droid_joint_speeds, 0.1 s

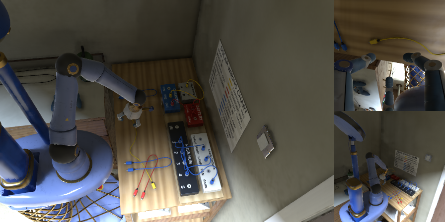R joints -76 35 -54 125 -124 -55 -79, 327 242 890, -19 20 -96, -46 -88 -10, 65, tips 0 -40 147, 35 20 147, -35 20 146. Torso joints 529. Base. Camera 350 -536 2098, 12 55 -83, 99 -15 4

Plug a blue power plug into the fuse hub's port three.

[0.04, 0.15, -0.23, 0.00, 0.01, -0.35, 0.96, 0.54, 0.000, 0.000, 0.000, 0.000, 0.000, 0.000, 0.000, 0.000, 0.000, 0.003, 0.000, 0.000, 0.00]
